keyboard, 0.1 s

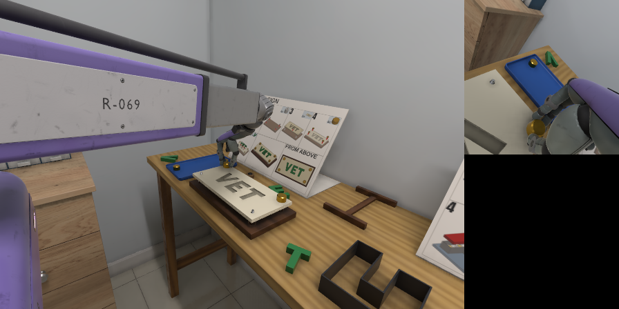R -12 321 762, 0 100 -1, -76 1 65, 19, tips 15 29 122, 24 62 123, 6 63 123, -8 28 67, -17 30 58. Base. Camera 391, 1 36 93, 100 -2 0

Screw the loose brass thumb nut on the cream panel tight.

> e12 x15 index 0 0 1 little 0 0 -1
